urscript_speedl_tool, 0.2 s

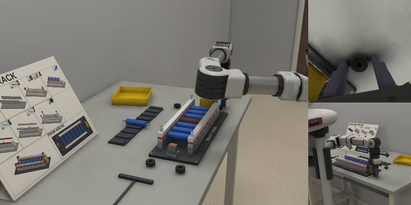R 258 516 1397, 0 100 0, 74 0 67, 41. Base. Camera 1354, 0 34 94, 100 1 0

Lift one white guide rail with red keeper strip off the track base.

speedl(in_tool([0.000, 0.000, -0.027, 0.00, 0.00, 0.00]), a=5)
rq_move(161)
set_base([0.000, 0.000, 0.00])
